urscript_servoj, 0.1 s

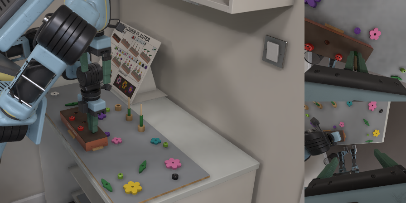R joints 14 141 47 115 -38 85 -128, 375 -214 336, 0 0 -100, 0 -100 0, 110. L joints 126 -1 -98 90 96 -82 90, 433 -86 70, 0 0 -100, 0 -100 0, 11. Torso joints 358. Base. Camera -214 -1161 784, 59 68 -44, 76 -65 1
servoj([0.2483, 2.4615, 0.8254, 1.9986, -0.6664, 1.4908, -2.2419]) # right
rq_move(0) # right
servoj([2.2015, -0.0106, -1.7080, 1.5764, 1.6684, -1.4317, 1.5744]) # left
rq_move(230) # left
set_torso([0.358])
set_base([0.000, 0.000, 0.0000])

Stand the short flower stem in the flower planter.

servoj([2.1947, -0.0113, -1.7127, 1.5761, 1.6618, -1.4271, 1.5751]) # left
rq_move(255) # left
